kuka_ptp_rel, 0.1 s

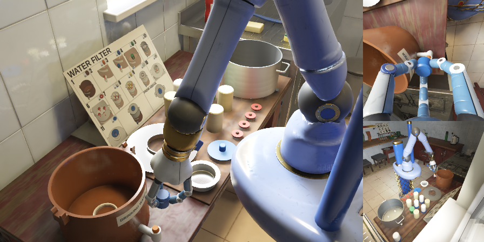R joints -32 20 34 134 -48 24 -48, 255 318 165, 19 13 -97, -89 44 -11, 30, tips 0 -23 146, 20 11 146, -19 12 146. Torso joints 585. Base. Camera -144 671 805, 54 -57 -62, -73 -68 -1

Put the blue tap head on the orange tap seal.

PTP_REL {A1 -1.19, A2 1.43, A3 -0.87, A4 -0.69, A5 -1.99, A6 -0.71, A7 0.63}
GRIP(14.3)
SET_thumb({thumb_x 0.0, thumb_y 1.1, thumb_z -0.5})
SET_index({index_x -1.6, index_y -1.0, index_z -1.0})
SET_middle({middle_x 1.5, middle_y -0.5, middle_z -1.0})
